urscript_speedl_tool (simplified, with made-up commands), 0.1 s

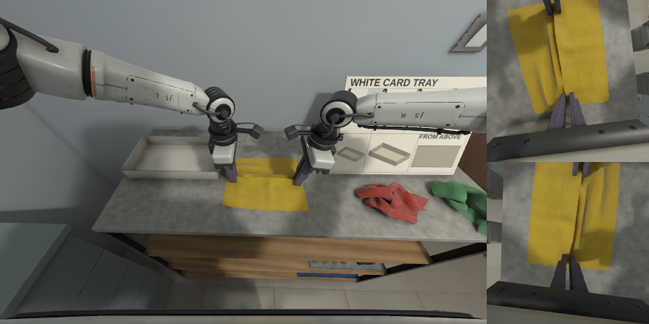R 175 445 315, -9 100 1, 7 0 100, 8. L -33 445 328, 9 100 -1, -7 0 -100, 10. Base. Head 0 49. Camera 1355, 0 75 66, 100 0 0

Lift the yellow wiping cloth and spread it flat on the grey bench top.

right: speedl(in_tool([0.005, 0.001, -0.015, 0.00, 0.00, 0.00]), a=5)
right: rq_move(249)
left: speedl(in_tool([0.002, 0.001, -0.015, 0.00, 0.00, 0.00]), a=5)
left: rq_move(244)
set_base([0.000, 0.000, 0.00])
set_head([0.00, 0.00])
